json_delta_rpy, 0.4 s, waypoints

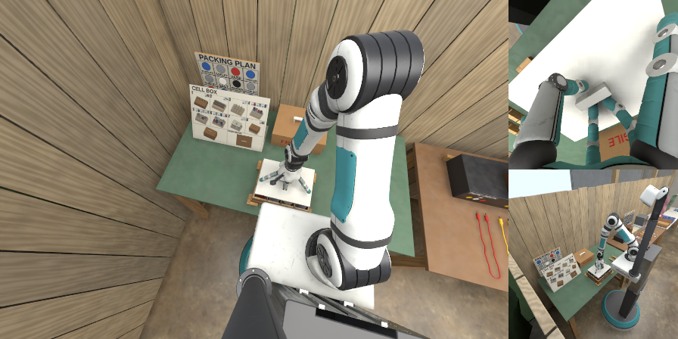R 372 137 123, 0 0 -100, 100 -2 0, 32, tips 0 -25 145, 112 -36 130, 14 19 145, -14 19 145, -110 -36 132. Base. Camera 1 202 965, 42 10 -90, 24 -97 0

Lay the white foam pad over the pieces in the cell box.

{"arm": {"position": {"x": 0.3, "y": 0.0, "z": 4.5}, "rotation": {"roll": 0.0, "pitch": 0.0, "yaw": -0.1}, "grip": 0.24, "thumb": {"thumb_x": 0.0, "thumb_y": -1.9, "thumb_z": 2.1}, "index": {"index_x": 1.6, "index_y": -0.2, "index_z": -0.8}, "middle": {"middle_x": 2.7, "middle_y": 3.3, "middle_z": 1.8}, "ring": {"ring_x": -2.8, "ring_y": 3.5, "ring_z": 1.9}, "little": {"little_x": -3.4, "little_y": -0.8, "little_z": -2.5}}, "base": {"forward": 0.4, "left": -0.3, "turn_left": 0.1}}
